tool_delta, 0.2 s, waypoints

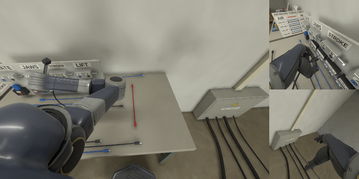R 634 288 152, 30 94 17, 81 -34 47, 96, tips 15 -12 123, 21 106 124, 4 106 125, -13 107 122, -28 104 102. L -476 457 450, 8 82 57, 99 -1 -13, 1, tips 19 -34 106, 19 -57 107, 6 -45 62, -10 -43 56, -22 -42 51. Base. Head 25 48. Camera 1513, 0 74 67, 100 0 0

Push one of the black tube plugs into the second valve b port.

R500500500t500500500i500500500m500500500r500500500 L465484537505496494499t502479487i504520486m500500500r500500500l500500500 B500500500
